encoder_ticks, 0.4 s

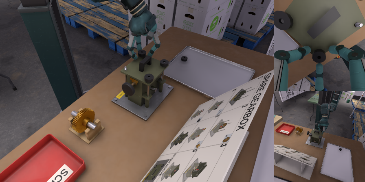R joints 65 -2 112 23 -78 145, 262 -285 164, 0 1 -100, -89 46 1, 48, tips 0 -32 152, 29 17 153, -28 16 152. Torso joints 805. Base. Camera 120 -893 571, 14 69 -70, 98 -19 1
2785,2028,3323,2315,1159,3696,48,0,-32,152,29,17,153,-28,16,152,805,0,0,2048

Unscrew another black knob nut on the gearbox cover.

2728,2004,3348,2141,1241,3961,48,0,-32,152,28,16,153,-28,16,152,805,0,0,2048
